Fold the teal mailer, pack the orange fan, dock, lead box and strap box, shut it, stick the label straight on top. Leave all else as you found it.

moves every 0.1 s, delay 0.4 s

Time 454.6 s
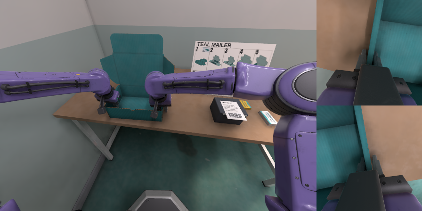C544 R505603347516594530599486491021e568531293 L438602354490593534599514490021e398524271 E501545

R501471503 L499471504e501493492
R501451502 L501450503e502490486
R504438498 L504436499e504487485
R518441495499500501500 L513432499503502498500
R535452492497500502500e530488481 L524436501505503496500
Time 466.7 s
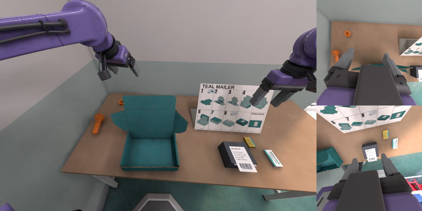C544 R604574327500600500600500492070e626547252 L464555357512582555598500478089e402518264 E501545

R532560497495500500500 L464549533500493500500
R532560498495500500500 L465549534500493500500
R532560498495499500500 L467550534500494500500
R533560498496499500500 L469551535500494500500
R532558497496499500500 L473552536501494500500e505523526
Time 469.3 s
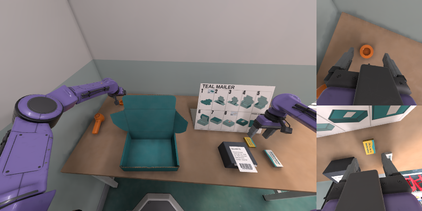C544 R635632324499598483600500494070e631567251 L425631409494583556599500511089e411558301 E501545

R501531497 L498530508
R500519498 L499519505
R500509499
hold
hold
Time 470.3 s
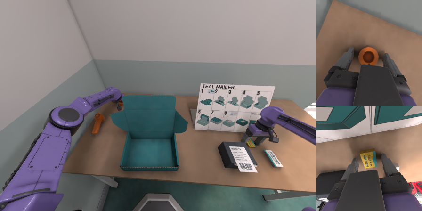C544 R636651324499598483600500495070e630569254 L423650414494583556599500511089e417574305 E501545

hold
R500500500500500500491
L500500500500500500490
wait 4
R499482499e503504490
R496466495e504504483
R487453484
R477452470
R467455460
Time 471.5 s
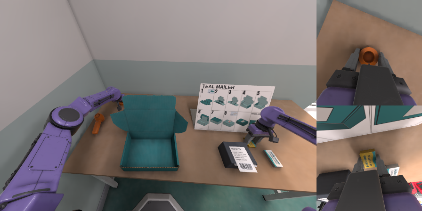C544 R636651324499598482600500495038e630569254 L423650414494583556599500511057e417574305 E501545

R464458454499499500500
R462460453
R462461453
R456465458
R449471464498499500500
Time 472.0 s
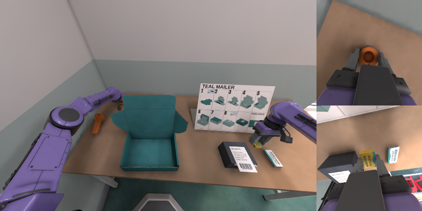C544 R628633314499599484600500495038e633575241 L423650414494583556599500511057e417575305 E501545

R439481476
R432491487
R428499496499499501500
R427503501
R427504502500499501500
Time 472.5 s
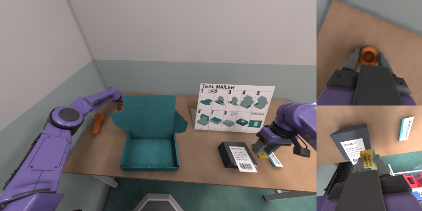C544 R610618297500599484600500496038e632585228 L423650414494583556599500511057e417575305 E501545

R426504502
R426504502
R426504502
R427504502500499501500
R427504502e468463563
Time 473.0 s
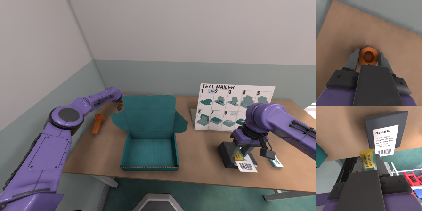C544 R581618295501598482600499497038e633576238 L423650414494583556599500511057e417574305 E501545

R427504502e459468563
R426504503e453474561
R426504503501499502500e447477557
R426504503e442482553
R426504502e438486547
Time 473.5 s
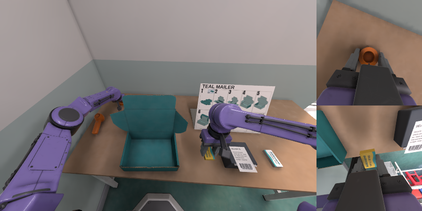C544 R551619296502598482600498499038e625557264 L423650414494583556599500511057e417574305 E501545

R426505502e435491542
R428510502e434498537
R434518502500499501500
R450533502
R469548501e466526521
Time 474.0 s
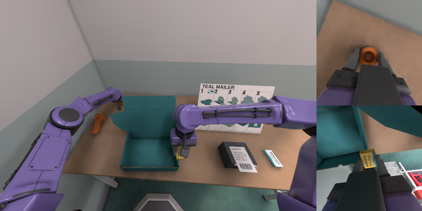C544 R520621297501599483600499500038e602548288 L423650414494583556599500511057e417574305 E501545

R486557500
R495558500
R499549500e493527509
R500538500
R500523499
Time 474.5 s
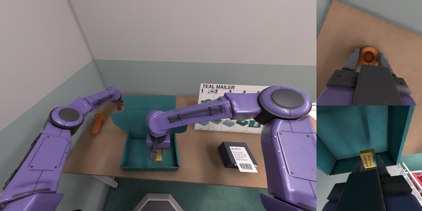C544 R499633298501598482600499501038e578550301 L423650414494583556599500511057e418574305 E501545

R500511500500500501514
R500503500500500501513
hold
hold
hold
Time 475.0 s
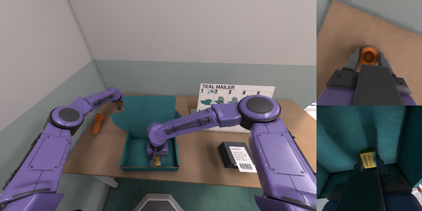C544 R498650298500598483600500500040e574561304 L423650414494583556599500511057e417575305 E501545

hold
R500483500 L500483500
R501465500e506480494 L501465499
R504446500e513470489 L504445496499502501500
R510440498e519468485 L509438489498505501500
R527445497e533471480 L517437482497509502500
R544455496e547478474 L523439475495513502500
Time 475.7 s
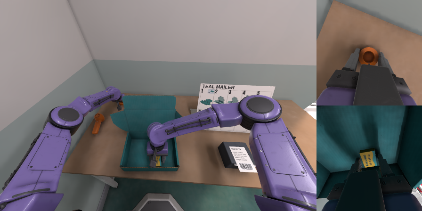C544 R498648298500598483600500500051e574561304 L423648414494583556599500511057e417574305 E501545

R558467496e559488469 L528442471494516503500
R566475495499501499519e563495463 L531443468494517503500
R569480495e563502458 L532443468494517503500
R569482494e561505452 L531443467494517503500
R569482494e557510447 L531443468493517503500
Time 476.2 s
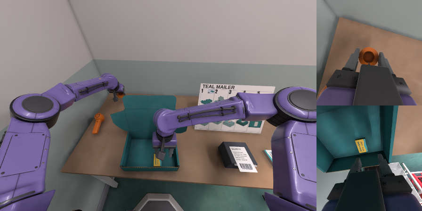C544 R507626298499599483600501500051e585549298 L429623408498585553600502500057e411557300 E501545

R569482495e553515443 L530443467493517503500
R569482495e549522440 L531444466493518503500
R569482495 L531445464494518503500
R569483495 L531450459496518502500e495482484
R569485496 L531455454497517500500
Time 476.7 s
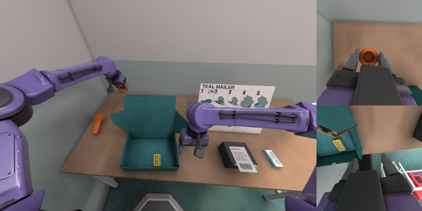C544 R535617296499599483600501499070e612549279 L441599395506589546597506476057e406543293 E501545

R570492497 L531461448498517498500
R570499500 L530465444499517497500
R571509503 L529469441499517497500
R570515505 L530470440499517497500e481492476
R569520506 L530470440499517497500e484494479
